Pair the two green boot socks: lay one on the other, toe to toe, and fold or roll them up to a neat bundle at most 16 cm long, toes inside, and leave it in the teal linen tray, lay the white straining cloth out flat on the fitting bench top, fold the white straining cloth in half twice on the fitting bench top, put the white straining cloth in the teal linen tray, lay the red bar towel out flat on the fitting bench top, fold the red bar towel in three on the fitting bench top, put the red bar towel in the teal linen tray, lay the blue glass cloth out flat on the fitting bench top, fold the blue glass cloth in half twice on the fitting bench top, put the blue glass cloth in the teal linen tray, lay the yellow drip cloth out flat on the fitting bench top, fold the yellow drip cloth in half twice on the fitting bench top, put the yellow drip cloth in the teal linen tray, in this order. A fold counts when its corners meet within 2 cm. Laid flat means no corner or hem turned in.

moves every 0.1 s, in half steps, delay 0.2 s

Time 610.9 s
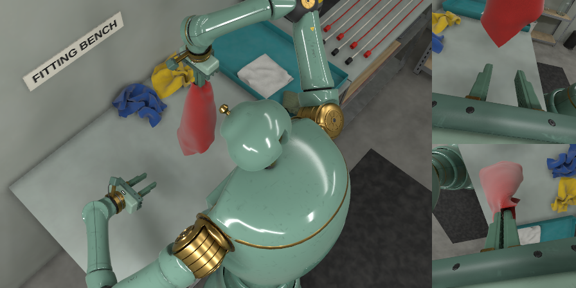C561 R494771449500600501427499568003e571717467 L452844406563536569573502432036e443808295

hold
hold
hold
hold
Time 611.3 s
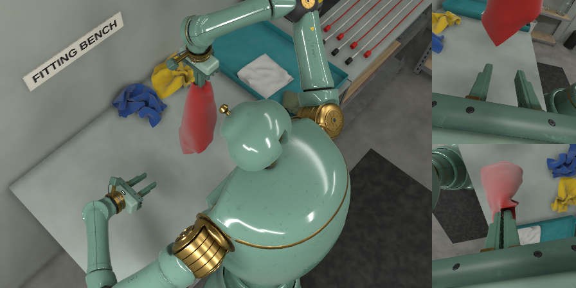C561 R494771449500600501427499568003e571717467 L452844406563536569573502432036e443808295

hold
hold
hold
hold
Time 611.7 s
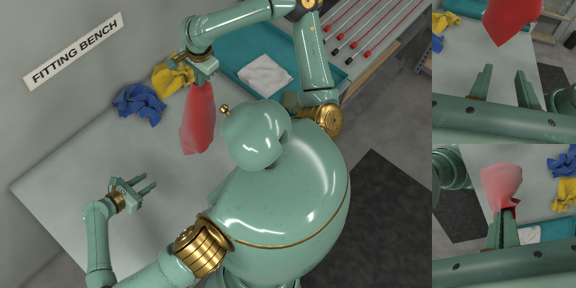C561 R494771449500600501427499568003e571717467 L452844406563536569573502431036e443808295

hold
hold
hold
hold
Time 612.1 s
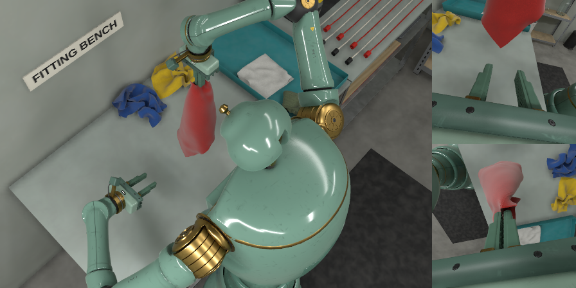C561 R494771449500600501427499568003e571717467 L452844406563536569573502431036e443808295

hold
hold
hold
hold
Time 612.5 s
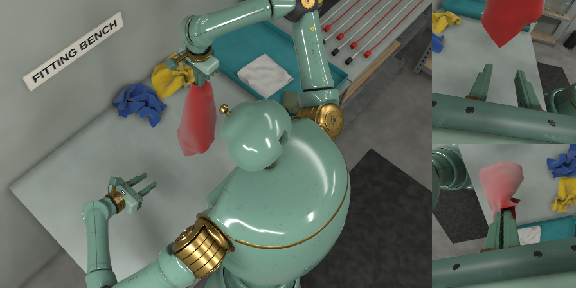C561 R494771449500600501427499568003e571717467 L452844406563536569573502432036e443808295

hold
hold
hold
hold
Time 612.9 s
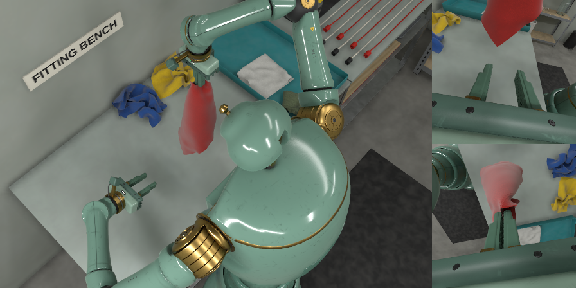C561 R494771449500600501427499568003e571717467 L452844406563536569573502432036e443808295

hold
R504500492500492500500 L508496497500502500500
R504500489500484500500 L504496495
R503500488500476500500 L500492493501502502500
R502498483499470498500 L498488491501504502505
